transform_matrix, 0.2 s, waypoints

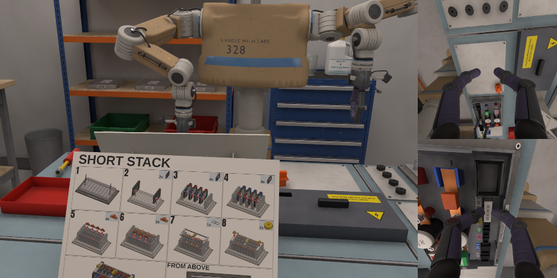R 270 -229 40, -4 -1 -100, -100 -3 4, 7, tips 0 -11 144, 0 12 146. L 347 332 226, 0 0 -100, 100 0 0, 24, tips 0 20 146, 0 -20 146. Base. Camera 1551 25 537, -94 -12 -32, -13 99 1
right matrix: 0.033 -0.999 -0.038 0.270 -0.999 -0.033 -0.006 -0.229 0.005 0.038 -0.999 0.040; gripper: 0.007; thumb: 0.000 -0.011 0.144; index: 0.000 0.012 0.146
left matrix: 0.005 1.000 0.000 0.347 1.000 -0.005 -0.002 0.332 -0.002 0.000 -1.000 0.226; gripper: 0.024; thumb: 0.000 0.020 0.146; index: 0.000 -0.020 0.146
base: 0.000 0.000 0.000

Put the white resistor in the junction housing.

right matrix: 0.032 -0.999 -0.040 0.269 -0.999 -0.032 -0.007 -0.230 0.006 0.040 -0.999 0.034; gripper: 0.000; thumb: 0.000 0.015 0.129; index: 0.000 -0.030 0.117
left matrix: 0.005 1.000 -0.001 0.347 1.000 -0.005 0.000 0.332 0.000 -0.001 -1.000 0.226; index: 0.000 -0.021 0.146
